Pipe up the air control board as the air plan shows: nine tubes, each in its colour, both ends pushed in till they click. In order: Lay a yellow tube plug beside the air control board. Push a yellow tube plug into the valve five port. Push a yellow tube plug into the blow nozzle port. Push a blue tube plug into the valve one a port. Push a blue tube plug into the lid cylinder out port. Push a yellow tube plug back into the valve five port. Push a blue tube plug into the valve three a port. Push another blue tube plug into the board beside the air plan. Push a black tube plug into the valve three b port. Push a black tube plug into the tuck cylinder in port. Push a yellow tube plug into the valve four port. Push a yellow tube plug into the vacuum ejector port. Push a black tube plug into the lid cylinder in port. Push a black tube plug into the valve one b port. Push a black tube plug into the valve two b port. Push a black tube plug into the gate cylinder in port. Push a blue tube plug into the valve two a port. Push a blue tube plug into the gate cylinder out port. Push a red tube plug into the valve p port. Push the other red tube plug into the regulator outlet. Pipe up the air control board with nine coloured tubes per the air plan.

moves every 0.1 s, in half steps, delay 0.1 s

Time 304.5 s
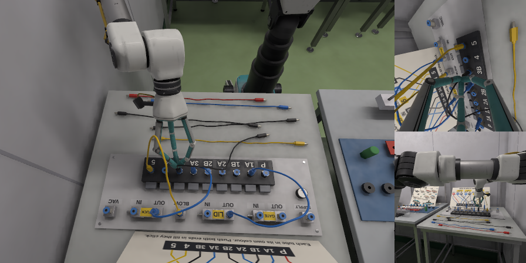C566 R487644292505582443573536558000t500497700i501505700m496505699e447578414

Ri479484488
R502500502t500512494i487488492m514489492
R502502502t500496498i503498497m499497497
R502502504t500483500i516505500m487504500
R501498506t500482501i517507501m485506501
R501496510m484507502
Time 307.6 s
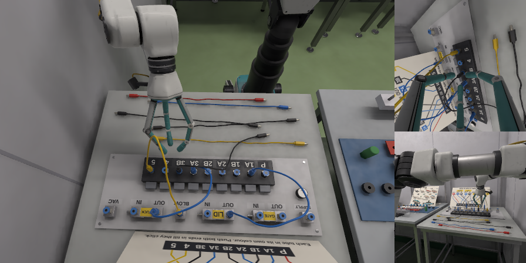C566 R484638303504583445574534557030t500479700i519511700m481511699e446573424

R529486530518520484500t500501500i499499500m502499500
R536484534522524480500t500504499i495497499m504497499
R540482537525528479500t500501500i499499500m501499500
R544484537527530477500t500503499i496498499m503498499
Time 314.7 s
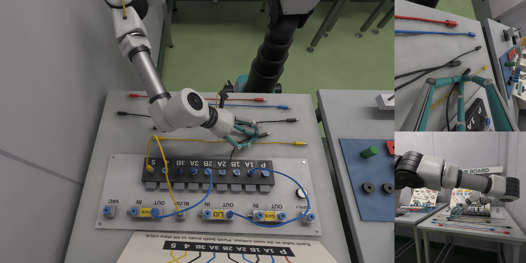C566 R547665322573568503546455424000t500498700i503505701m495506701e455597396

R502502502
R502492502
R500482502
R500474502
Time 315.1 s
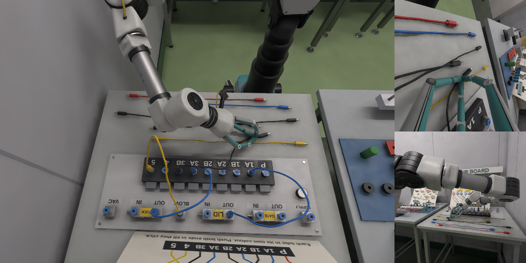C566 R547665322573568503546455423000t500498700i503505701m495505701e455596396

R498468502t500517493i481486490m520486490
R498466502t500512495i487489493m514489493
R498466502
R500468502
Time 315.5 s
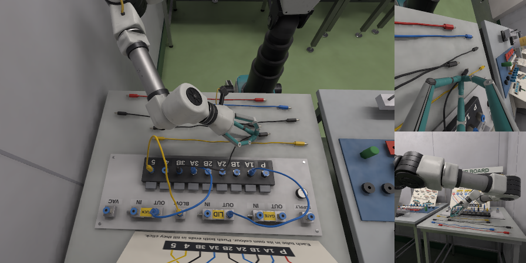C566 R546660322573568503546455423000t500497700i503505701m495505701e454595396

R500470502
R500478502
hold
hold
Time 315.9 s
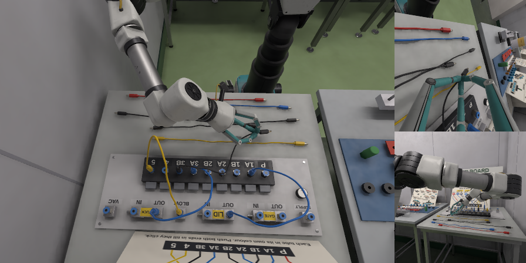C566 R546656322573568503546455423000t500497700i503505701m495505701e454593397

hold
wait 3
R502498500
hold
hold
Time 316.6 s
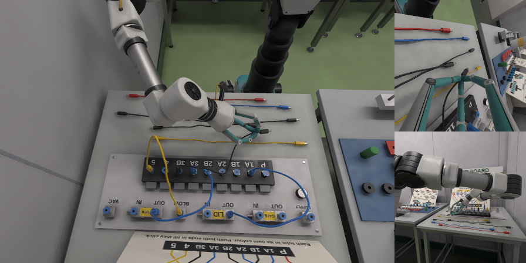C566 R546656322573568503546455423000t500497700i503505701m495505701e454593397

hold
R499486510496496504500
R494472519493490507500
R487452529486484513500
R482440536484480516500
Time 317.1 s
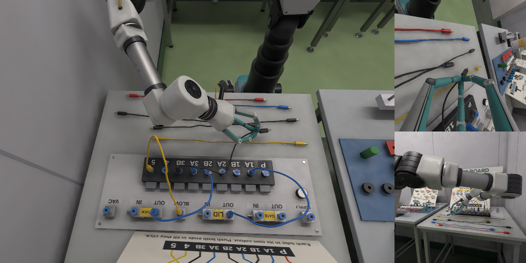C566 R545655323572569503548454425000t500497700i503505701m495505701e453592398

R475430539480476518500
R469424541478474520500
R464422534475472521500
R463422526477472522500
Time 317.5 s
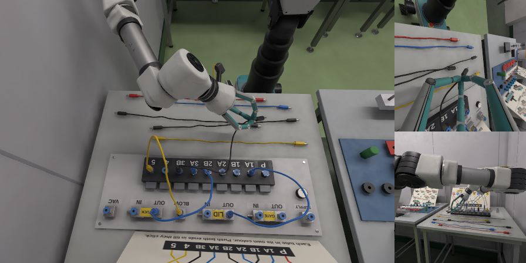C566 R541645329564576504561452437000t500497700i503505701m495505701e451586402

R458426515477474522500
R453430505479474522500
R446432498480474520500
R440432495480476520500
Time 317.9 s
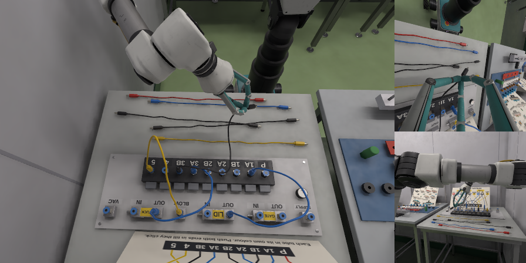C566 R533633331554584502575452454000t500497700i503505701m495505701e450582405

R435432488480476520500
R431432486478476520500
R427434484480476520500
R426438481480476520500
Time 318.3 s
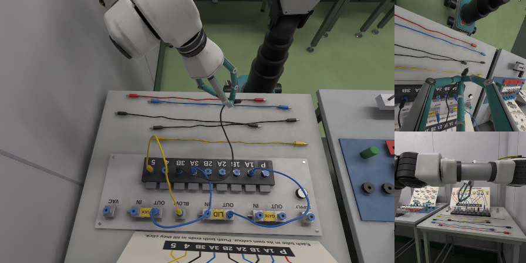C566 R521622329545589498585457471000t500497700i503505701m495505701e449579405

R424438479480476520500
R424438477478476520500
R424440477477476522500
R424442477479476522500
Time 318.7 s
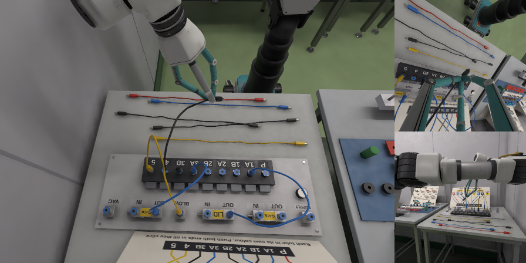C566 R507613325536593492593464489000t500497700i503505701m495505701e449577405

R424446475480476520500
R423446473480478520500
R417446470480478518500
R413444470480478518500
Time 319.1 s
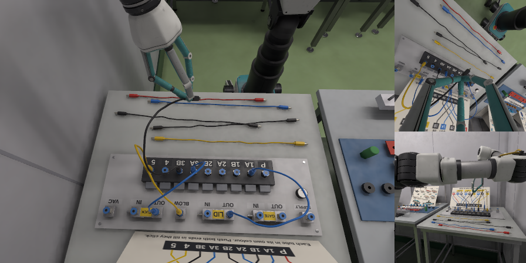C566 R494604320527595485596474506000t500497700i503505701m495505701e449575405

R413446466482478518500e501484494
R416448462480480520500t500514495i485489493m516489493
R418452458480480520500t500513495i487489493m515490493
R425458455480480520500
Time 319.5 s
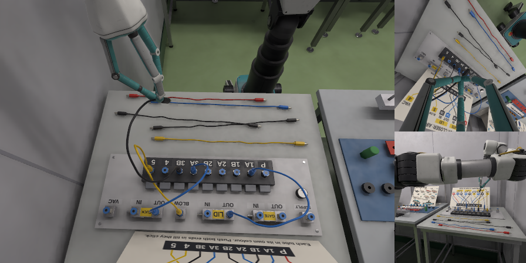C566 R477594312519595476597486522000t500497700i503505701m495505701e450572403

R431464452480478518500
R438472446480478518500t500515494i484488492m517488492
R448480444482480518500t500513495i487489493m515489493
R461490439482482516500
